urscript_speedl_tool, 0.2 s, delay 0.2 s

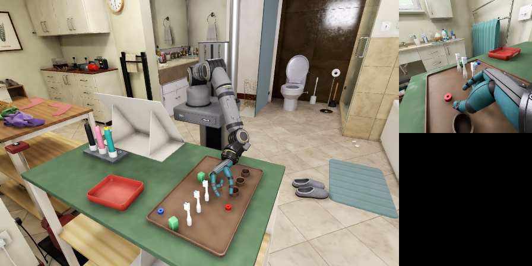R 63 473 530, 16 62 -77, -98 0 -21, 19, tips 13 17 105, 12 61 106, 5 36 62. Base. Camera 507, -2 43 90, 100 4 0

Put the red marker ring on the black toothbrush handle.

speedl(in_tool([0.000, 0.000, 0.000, 0.00, 0.00, 0.00]), a=5)
rq_move(196)
set_thumb([0.000, 0.000, 0.000])
set_index([0.000, 0.000, 0.000])
set_middle([0.000, 0.000, 0.000])
set_base([0.000, 0.000, 0.00])
